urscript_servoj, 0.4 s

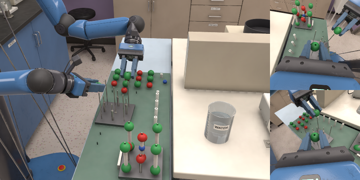R joints 6 -14 117 53 -70 118, 466 -89 178, 54 70 -47, 79 -61 0, 30. L joints -4 20 82 55 -94 102, 556 4 178, 0 -82 -58, -100 0 0, 30. Torso joints 843. Base. Camera 752 -860 714, -16 81 -57, 98 18 -2
servoj([0.1078, -0.2386, 2.0445, 0.9238, -1.2275, 2.0605]) # right
rq_move(172) # right
servoj([-0.0624, 0.3497, 1.4234, 0.9577, -1.6367, 1.7724]) # left
rq_move(173) # left
set_torso([0.843])
set_base([0.000, 0.000, 0.0000])

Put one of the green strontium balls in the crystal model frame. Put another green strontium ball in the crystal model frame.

servoj([0.1106, -0.2386, 2.0183, 0.9328, -1.2138, 2.0361]) # right
rq_move(199) # right
servoj([-0.0619, 0.3500, 1.3969, 0.9565, -1.6215, 1.7502]) # left
rq_move(197) # left
set_base([0.000, 0.000, 0.0001])
